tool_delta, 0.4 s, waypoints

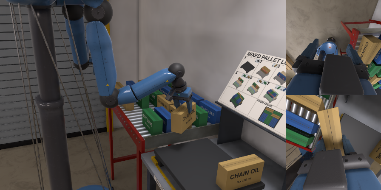R 210 484 1132, 25 93 25, 83 -8 -55, 55. L -433 503 1878, 0 100 0, 99 0 14, 94. Base. Camera 687, 0 34 94, 100 -1 0

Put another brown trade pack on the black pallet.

R434652516477494544490 L500500500 B500500500
